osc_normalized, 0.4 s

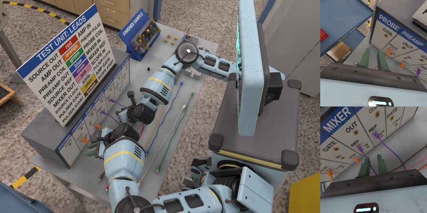R 564 28 1005, 67 -23 -71, -43 -90 -11, 22. L 569 271 1053, 66 29 -69, 41 -91 0, 22. Base. Camera 256 506 1895, 14 -55 -82, -92 -38 10

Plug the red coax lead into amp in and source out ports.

[-0.211, -0.498, 0.108, -0.030, 0.027, -0.470, 0.37, -0.189, 0.239, -0.017, -0.003, -0.008, 0.442, 0.37, 0.000, 0.000, 0.000]
